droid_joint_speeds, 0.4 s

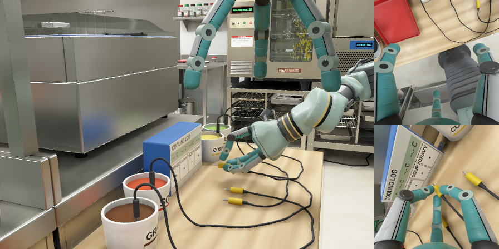R joints 67 58 -84 121 42 -86 -71, 587 -311 50, 81 -13 -57, -56 9 -82, 13, tips 0 -14 147, 12 8 147, -12 9 147. L joints 119 14 -97 75 -104 120 -69, 519 44 288, 0 0 -100, 0 -100 0, 142, tips 0 82 147, 71 -41 147, -71 -41 147. Torso joints 303. Camera 514 453 328, 21 -95 -24, -98 -22 -1

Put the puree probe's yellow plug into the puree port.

[0.01, -0.02, 0.01, -0.06, 0.00, 0.04, -0.04, 1.00, 0.000, 0.000, 0.000, 0.000, 0.000, 0.000, 0.000, -0.003, -0.002, 0.00, 0.00, 0.00, 0.00, 0.00, 0.00, 0.00, 0.00, 0.000, 0.000, 0.000, 0.000, 0.000, 0.000, 0.000, 0.000, 0.000, 0.000]
